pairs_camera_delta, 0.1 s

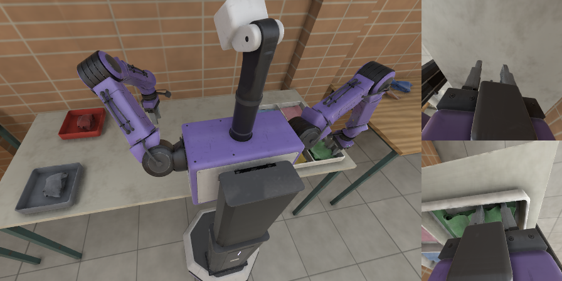R 680 52 1092, -5 59 81, 20 80 -57, 38. L -281 -110 1007, 6 76 65, 6 -65 76, 44. Base. Camera 1667, 3 -65 -76

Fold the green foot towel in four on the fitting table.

R: position x=+1 y=+0 z=+1 rotation rx=+0.0 ry=+0.1 rz=+0.0 | L: position x=+0 y=+0 z=+0 | base forward=+0 left=+0 turn_left=+0.0
